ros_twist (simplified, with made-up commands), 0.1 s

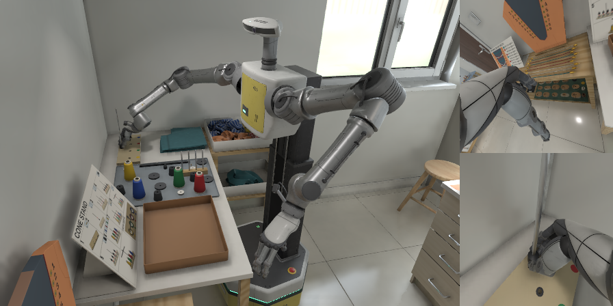R 639 -622 41, 47 5 -88, 10 -99 -1, 19, tips 15 30 134, 26 66 136, 7 65 135, -11 44 69. L 377 617 214, 0 0 -100, -92 -40 0, 104, tips 9 10 133, 25 -112 135, 6 -113 135, -11 -113 131. Base. Camera 784 1187 948, -37 -79 -49, -91 42 2

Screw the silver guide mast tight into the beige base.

right_twist: {linear: {x: 0.004, y: 0.005, z: 0.000}, angular: {x: -0.04, y: 0.03, z: -1.84}}
right_gripper: {position: 0.004}
right_thumb: {thumb_x: -0.003, thumb_y: 0.010, thumb_z: -0.002}
right_index: {index_x: 0.000, index_y: 0.000, index_z: 0.000}
right_middle: {middle_x: 0.000, middle_y: 0.000, middle_z: 0.000}
right_ring: {ring_x: 0.000, ring_y: 0.000, ring_z: -0.012}
left_twist: {linear: {x: 0.003, y: 0.004, z: -0.004}, angular: {x: 0.00, y: 0.00, z: 0.00}}
left_gripper: {position: 0.104}
left_thumb: {thumb_x: 0.000, thumb_y: 0.000, thumb_z: 0.000}
left_index: {index_x: 0.000, index_y: 0.000, index_z: 0.000}
left_middle: {middle_x: 0.000, middle_y: 0.000, middle_z: 0.000}
left_ring: {ring_x: 0.000, ring_y: 0.000, ring_z: 0.000}
cmd_vel: {linear: {x: 0.000, y: 0.000}, angular: {z: 0.00}}
